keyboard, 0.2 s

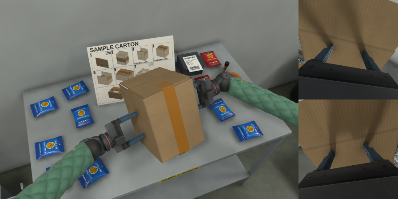R 169 885 662, -85 0 -52, 28 85 -45, 90. L -29 885 543, 85 0 52, -28 -84 46, 90. Base. Camera 1110, 1 80 60, 100 -2 0

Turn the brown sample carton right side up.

R> a1 f1 i6 j4 L> f1 w1 i7 j4
